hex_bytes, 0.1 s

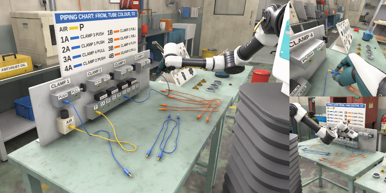R 83 383 1280, -45 87 22, 44 0 90, 0, tips 18 36 124, 16 57 125, 7 45 63, -10 43 56, -22 42 51. Base. Camera 528, 0 38 92, 100 -1 0

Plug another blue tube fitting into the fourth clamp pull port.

86088A7CE7CD7FD863FFF800800800800800800800800800800800800800800800800800800
